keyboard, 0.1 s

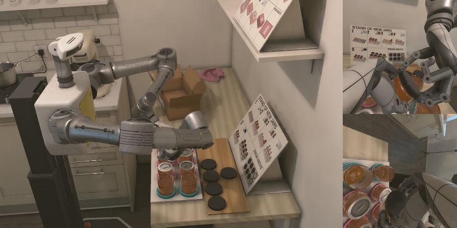R -46 924 1266, -9 71 70, -82 34 -45, 66, tips 12 11 134, 26 92 135, 7 93 135, -11 47 60. L -51 946 1297, 8 77 -64, -99 0 -12, 62, tips 12 -11 134, 26 -90 135, 7 -90 135, -11 -46 60. Base. Camera 1101, -3 50 86, 100 5 0

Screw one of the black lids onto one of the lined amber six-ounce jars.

R> f1 k1 e8 j8 x15 thumb 0 -1 0 L> x15
